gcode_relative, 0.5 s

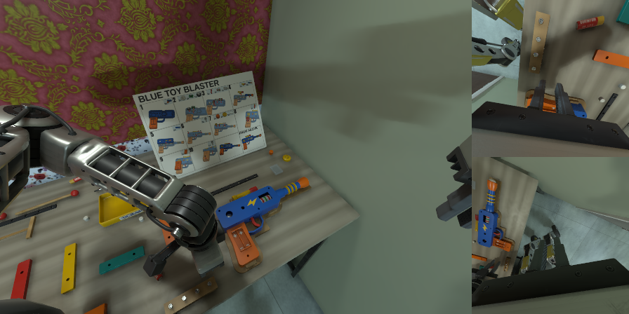R 322 -269 287, 0 0 -100, -26 -97 0, 15. L 252 114 71, 0 0 -100, 77 64 0, 20. Base. Head 12 45. Camera 120 17 543, 69 15 -71, 21 -98 0

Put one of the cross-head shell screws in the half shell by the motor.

T2 G91 G1 X-34.4 Y-12.0 Z-20.4
